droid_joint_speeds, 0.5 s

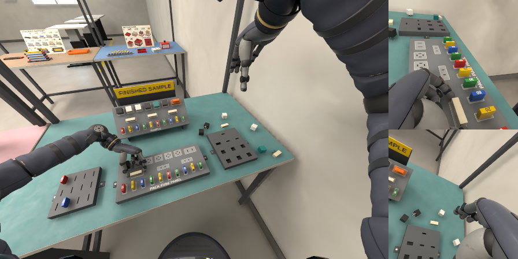R joints 105 33 -59 106 -104 112 -115, 495 -123 399, 0 0 -100, 100 0 0, 96, tips 15 -12 123, 21 106 124, 4 106 125, -13 107 122, -28 104 102. L joints 55 62 -71 88 132 -81 -42, 392 244 42, -66 -25 -70, -34 94 -2, 33, tips 15 -14 125, 14 -78 125, 6 -46 63, -10 -43 56, -22 -42 51. Torso joints 688. Base. Head 0 45. Camera 132 0 552, 71 0 -71, 0 -100 0

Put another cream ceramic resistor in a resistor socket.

[0.00, 0.00, 0.00, 0.00, 0.00, 0.00, 0.00, 0.00, 0.000, 0.000, 0.000, 0.000, 0.000, 0.000, 0.000, 0.000, 0.000, 0.000, 0.000, 0.000, 0.000, 0.000, 0.000, 0.07, 0.04, 0.05, 0.08, 0.02, -0.04, 0.12, 0.61, 0.000, 0.001, 0.000, 0.002, -0.003, 0.000, 0.000, 0.002, 0.016, 0.000, 0.003, 0.012, 0.001, 0.003, 0.012, 0.000, 0.000, 0.000, 0.000, 0.00, 0.00]
